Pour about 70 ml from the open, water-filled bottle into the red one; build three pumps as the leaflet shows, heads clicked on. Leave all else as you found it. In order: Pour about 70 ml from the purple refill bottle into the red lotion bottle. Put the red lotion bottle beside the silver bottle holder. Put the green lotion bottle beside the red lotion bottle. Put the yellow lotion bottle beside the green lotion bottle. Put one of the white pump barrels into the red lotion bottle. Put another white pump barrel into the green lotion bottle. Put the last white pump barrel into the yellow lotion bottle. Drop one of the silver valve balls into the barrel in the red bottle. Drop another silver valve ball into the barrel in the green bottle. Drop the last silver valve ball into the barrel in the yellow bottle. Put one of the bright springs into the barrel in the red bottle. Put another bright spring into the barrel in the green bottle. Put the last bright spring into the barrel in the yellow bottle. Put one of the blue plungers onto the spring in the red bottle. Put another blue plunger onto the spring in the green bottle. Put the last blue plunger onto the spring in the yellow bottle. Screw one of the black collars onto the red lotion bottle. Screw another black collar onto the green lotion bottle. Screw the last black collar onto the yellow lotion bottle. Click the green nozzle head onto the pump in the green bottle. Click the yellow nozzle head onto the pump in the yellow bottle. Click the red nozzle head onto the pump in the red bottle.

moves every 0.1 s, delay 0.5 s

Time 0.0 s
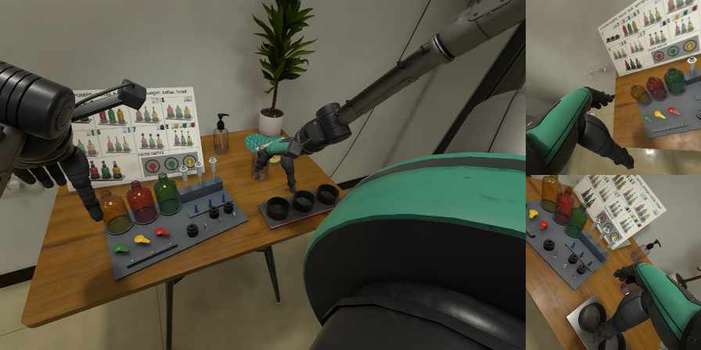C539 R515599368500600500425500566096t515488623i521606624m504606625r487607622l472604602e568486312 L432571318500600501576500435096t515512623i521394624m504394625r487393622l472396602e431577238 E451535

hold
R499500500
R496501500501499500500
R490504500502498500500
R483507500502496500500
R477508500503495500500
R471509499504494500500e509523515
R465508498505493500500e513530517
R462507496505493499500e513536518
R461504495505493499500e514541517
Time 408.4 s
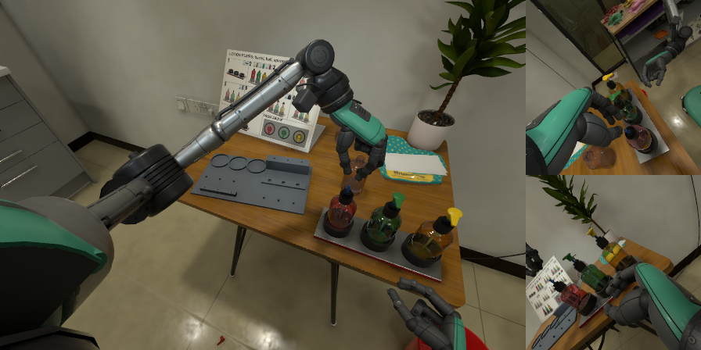C545 R558621290450514585586500551015t515532624i523562625m506562625r490540566l479539560e603576178 L540582333501600493410504543016t515469625i525438626m507438626r490459562l478460556e450568317 E527539

L498496495r500501501
hold
hold
B498501498
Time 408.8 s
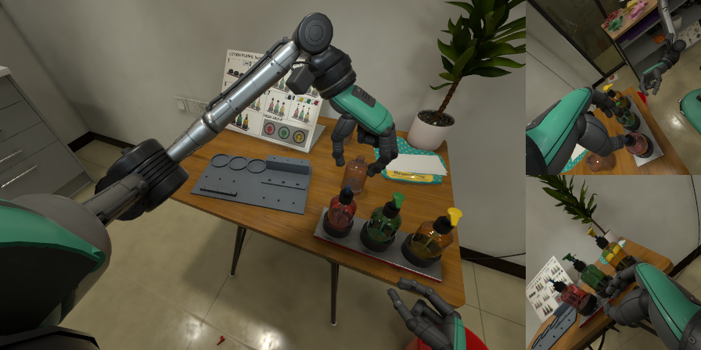C545 R558621290450514585586500551015t515532624i523562625m506562625r490540566l479539560e603576178 L537573328501600494410504543039t515480624i524427625m507426626r490459564l479461559e448566319 E527539

B493507491
L499499499 B486515481
B478524471
B472530463
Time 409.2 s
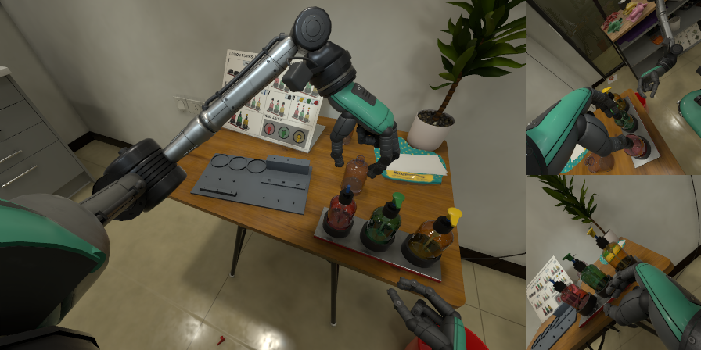C545 R558621290450514585586500551015t515532624i523562625m506562625r490540566l479539560e603576178 L536571325501600494410504543040t515481624i524426626m507426626r490460566l479461559e447566319 E527539

B468535457
B466537454
B466537454
B469534458
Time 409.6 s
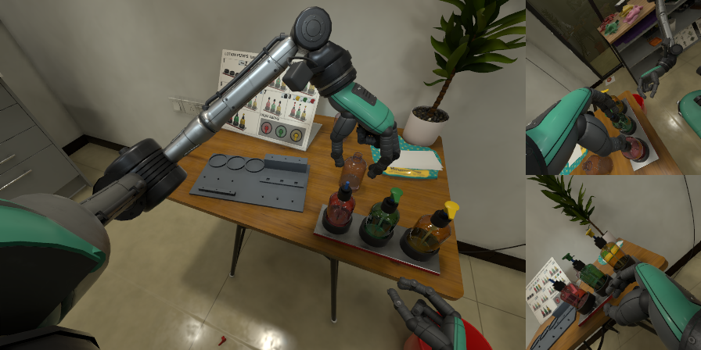C545 R558622290450513585586501551015t515532624i524562625m506562625r490540566l479539560e603576180 L536571325501600493410503543040t515481624i524426626m507426626r490460566l479461559e447566318 E527539

B473529464
B479522472
B487514482
hold
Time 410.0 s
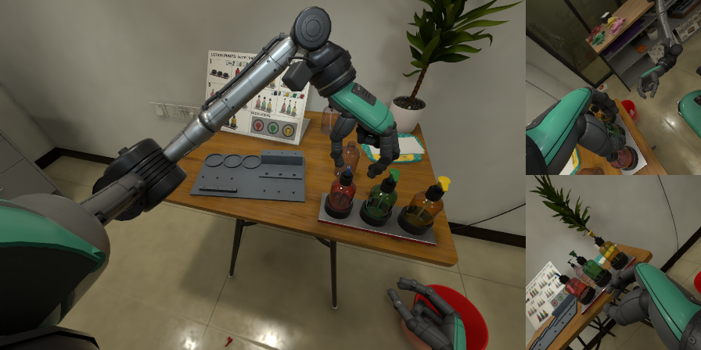C545 R558621290450514585586500551015t515532624i524562625m506562625r490540566l479539560e606576181 L536571325501600493410504543040t515481624i524426626m507426626r490460566l479461559e448566319 E527539

hold
hold
hold
hold
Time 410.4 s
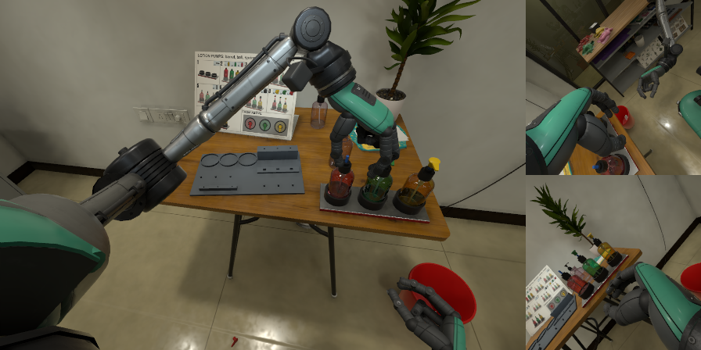C545 R558621290450514585586500551015t515532624i524562625m506562625r490540566l479539560e604576179 L536570325501600494410504543040t515481624i524426626m507426626r490460566l479461559e448566319 E527539

hold
hold
hold
L493507499501493501500
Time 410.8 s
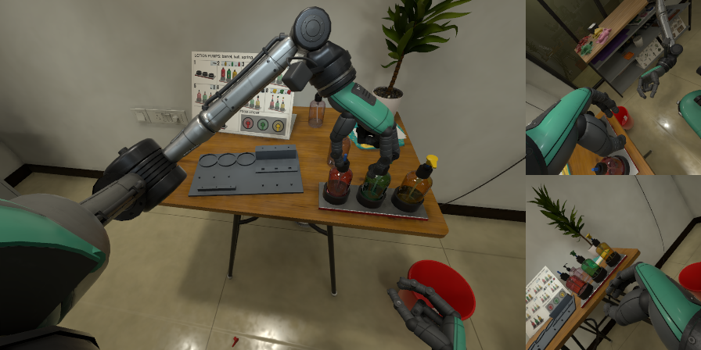C545 R558621290450514585586500551015t515532624i524562625m506562625r490540566l479539560e602576178 L536571325501600493410504543040t515481624i524426626m507426626r490460566l479461559e447566318 E527539

L485514498501486502500
L480519497501482503500
L480519497501482503500
L481520497501482503500
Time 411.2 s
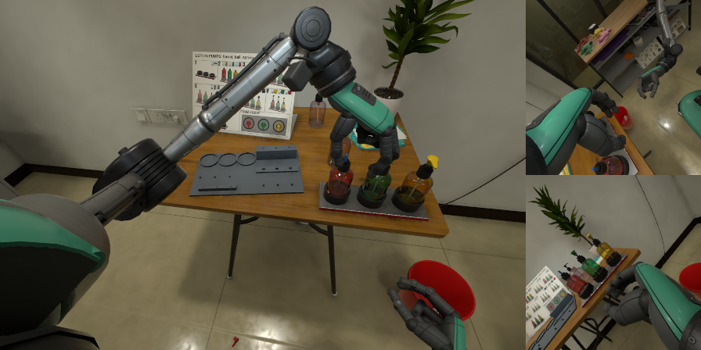C545 R558621290450514585586500551015t515532624i524562625m506562625r490540566l479539560e603576178 L536571325501600493410504543040t515481624i524426626m507426626r490460566l479461559e447566319 E527539

L482520498501482503500
L481519497501481503500
L481519497501481503500
L481519497501482503500
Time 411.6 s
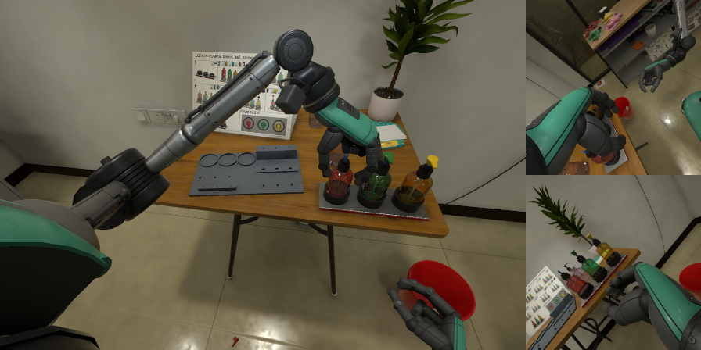C545 R558621290450514585586500551015t515532624i524562625m506562625r490540566l479539560e603576178 L530577325499600495403501525040t515481624i524426626m507426626r490460566l479461559e440569317 E527539

L481519498500482503500
L480519498500482504500
L480520498500481504500
L481520498499481503500
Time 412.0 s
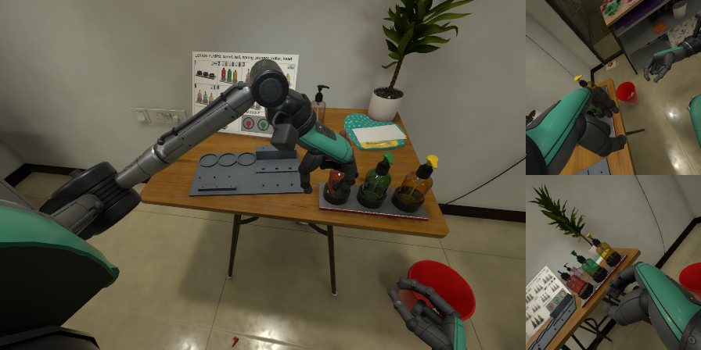C545 R558621290450514585586500551015t515532624i524562625m506562625r490540566l479539560e603576178 L522585324497600496400497498040t515481624i524426626m507426626r490460566l479461559e427571312 E527539

L481520498499482503500
L481520498499482503500
L481520498499482503500
L482520498499481504500
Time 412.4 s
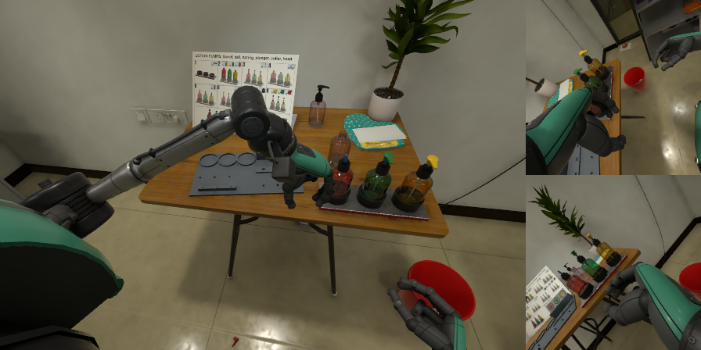C545 R558621290450514585586500551015t515532624i524562625m506562625r490540566l479539560e603576178 L515592323494600495403493475040t515481624i524426626m507426626r490460566l479461559e417572307 E527539

L482520498499481504500
L482520498499482503500
L482521498498482503500
L483521497498482503500
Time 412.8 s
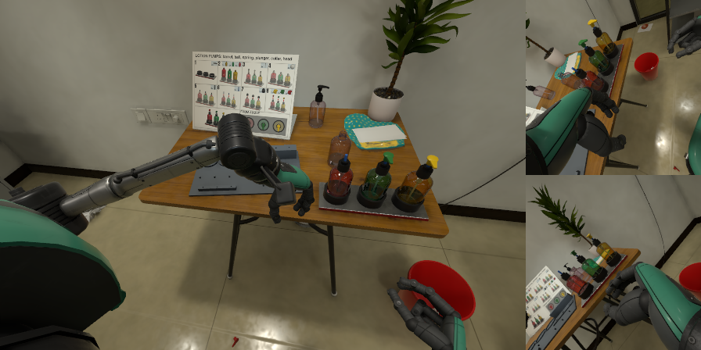C545 R558621290450514585586500551015t515532624i524562625m506562625r490540566l479539560e603576178 L506601322492599491416488447040t515481624i524426626m507426626r490460566l479461559e409571302 E527539

L483522498498481503500
L482523498498482502500
L481525498498482502500
L479528497498483502500
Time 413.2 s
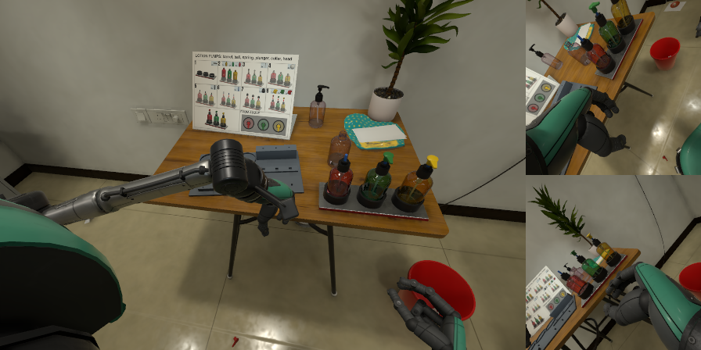C545 R558621290450514585586500551015t515532624i524562625m506562625r490540566l479539560e603576178 L499610321491599487433484427040t515481624i524426626m507426626r490460566l479461559e403571297 E527539

L476533497498483502500
L474537496498482502500
L475539496497482502500
L476540496497482501500
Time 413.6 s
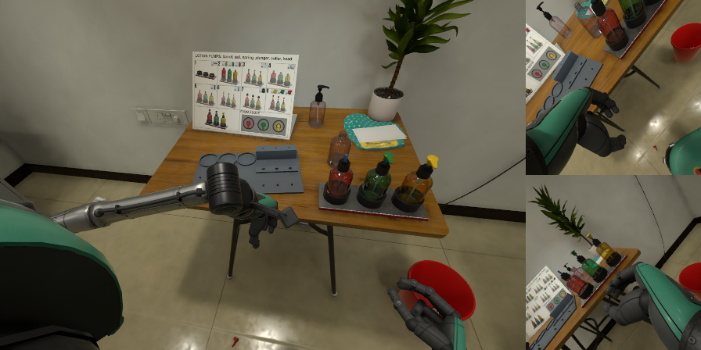C545 R558621290450514585586500551015t515532624i524562625m506562625r490540566l479539560e603576178 L491619320492598481455479413040t515481624i524426626m507426626r490460566l479461559e400571293 E527539

L476541496497481501500
L476541495498481501500
L477541495498481501500
L477541496497482501500
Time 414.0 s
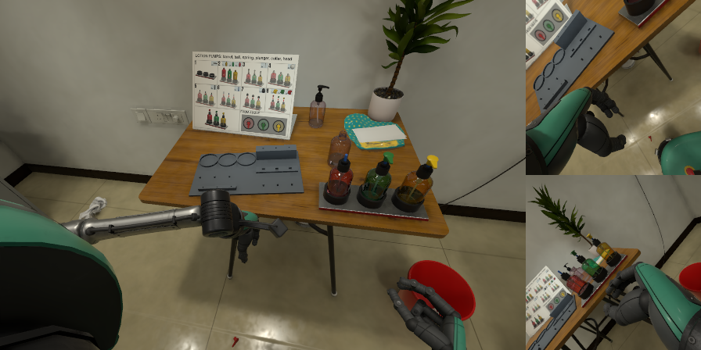C545 R558621290450514585586500551015t515532624i524562625m506562625r490540566l479539560e603576178 L482633319496597476479476405040t515481624i524426626m507426626r490460566l479461559e395570288 E527539

L477541496497482500500
L477541496497481500500
L477541496498481500500
L477541496498481500500
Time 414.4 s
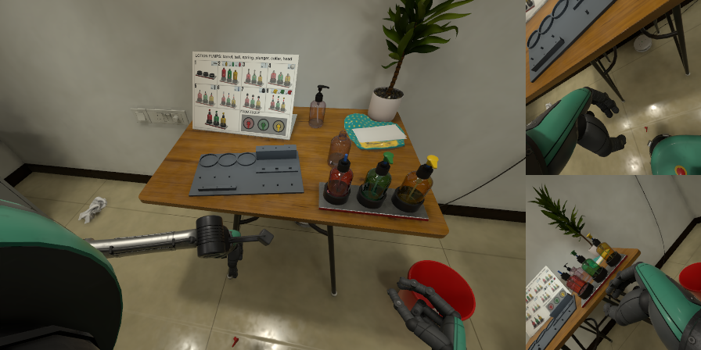C545 R558621290450514585586500551015t515532624i524562625m506562625r490540566l479539560e603576178 L472650317502596471505471404040t515481624i524426626m507426626r490460566l479461559e394572283 E527539

L476541495498481500500e505511489
L476541496498481499500
L477540496498482499500
L478539495498483499500
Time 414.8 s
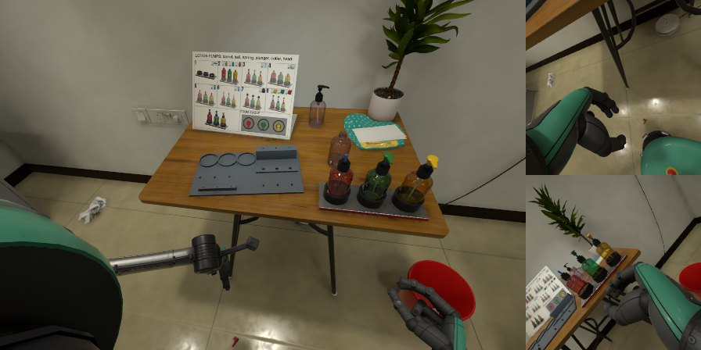C545 R558621290450514585586500551015t515532624i524562625m506562625r490540566l479539560e603576178 L463668315510594468531467411040t515481624i524426626m507426626r490460566l479461559e394577277 E527539

L480535496498484499500
L484528497498487499500
L488520498499490499500
L494510499
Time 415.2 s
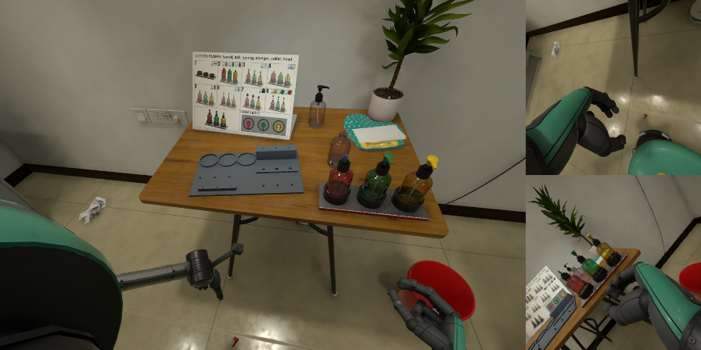C545 R558621290450514585586500551015t515532624i524562625m506562625r490540566l479539560e603576178 L454685313520593469553463424040t515481624i524426626m507426626r490460566l479461559e396582272 E527539

L498503499
hold
hold
hold
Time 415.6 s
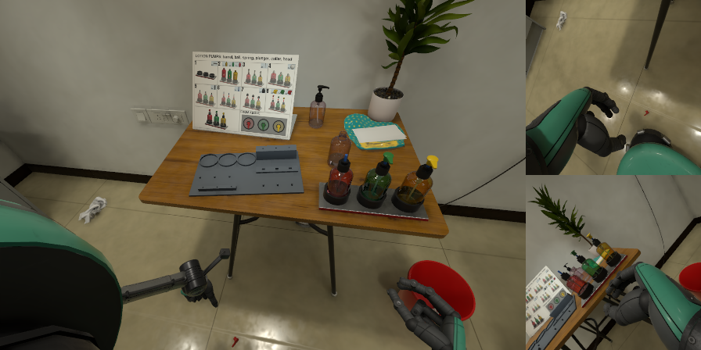C545 R558621290450514585586500551015t515532624i524562625m506562625r490540566l479539560e603576179 L447699312528591470567459438040t515481624i524426626m507426626r490460566l479461559e401588268 E527539

hold
hold
L499499501
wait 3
R500501500 L500501499
R500505500e498506498 L500505499e501507497
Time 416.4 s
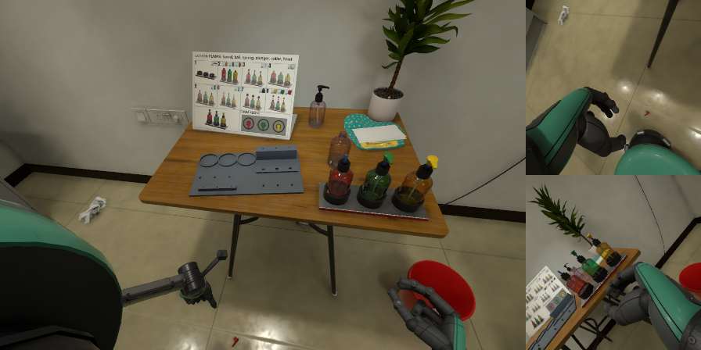C545 R558621290450514585586500551015t515532624i524562625m506562625r490540566l479539560e603576179 L445701311529591471568459439040t515481624i524426626m507426626r490460566l479461559e402589267 E527539

R500510500e497512496 L500510499e502513494
R500516499e498518496 L500516498e502520493
R500519500e499521497 L500519499e502523493
R499525500499500500500e498525497 L500524499499500501500e504527494
R500527500e497527498 L500527500e506528494
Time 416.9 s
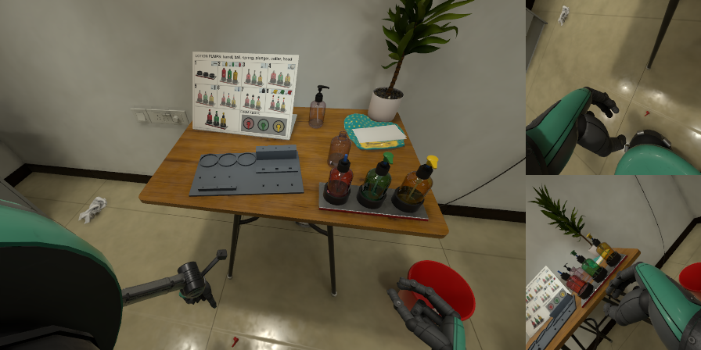C545 R558622290450514585586500551015t515532624i524562625m506562625r490540566l479539560e603576179 L445701312529591471568459439040t515481624i524426626m507426626r490460566l479461559e402589267 E527539

R500527500e498526499 L500527499e505527494
R500523500500500501500e500524500 L500523499e502524495
R500521500e501523500 L500521499e501523496
R500522499e501523500 L500522499e501523497
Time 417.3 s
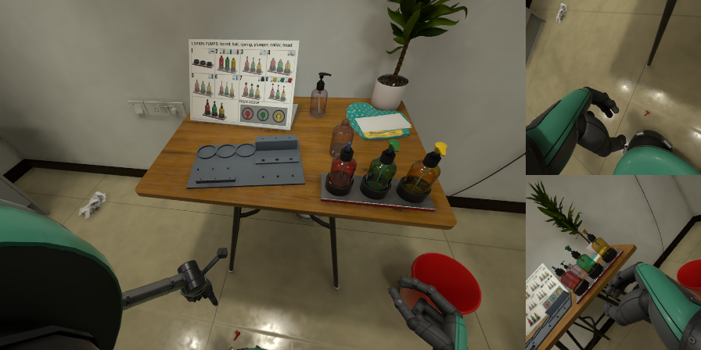C546 R556621287450514585586500551015t515532624i524562625m506562625r490540566l479539560e600575175 L443700308528591471568459439040t515481624i524426626m507426626r490460566l479461559e401588262 E527539

R500521500e502522500 L500521500e500522497
R499521500e502523501 L501521500e501523497
R500522500e501523501 L501522500e502524497
R500522500e502523501 L500522499e501523497
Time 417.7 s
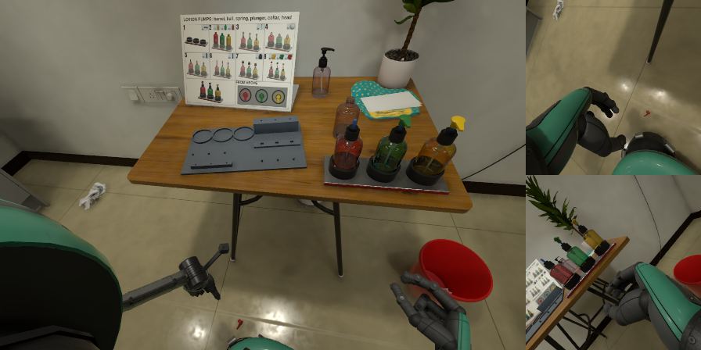C549 R554621283449514585586501551015t515532624i523562625m506562625r490540566l479539560e598574170 L441700303528591470569459440040t515481624i524426626m507426626r490460566l479461559e401588255 E527539

R500522500e502523501 L500522500e501523497
R500521500e503522501 L500521500e501523497
R500521500e503522501 L500521500e502523497
R500520500500500500500e503521502 L500520499e501522497
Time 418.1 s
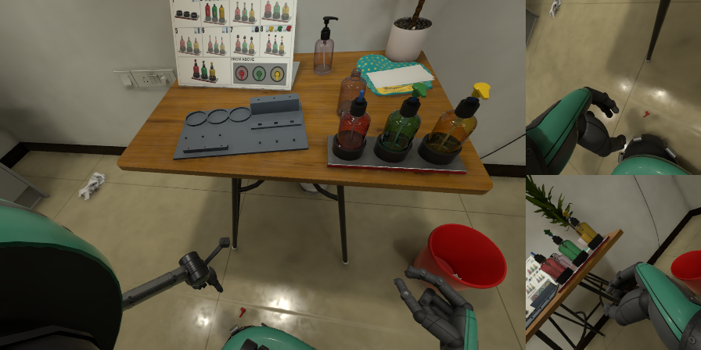C551 R551618278449514585586501551015t515532624i524562625m506562625r490540566l479539560e596572166 L438697297528591470569459440040t515481624i524426626m507426626r490460566l479461559e399586248 E527539

R500521500e503522501 L501521499e502523496
R500520500e503522502 L501521500e502524496
R500520500e504523502 L501521500e502524496
R499522500e503524502 L500522501e503525496
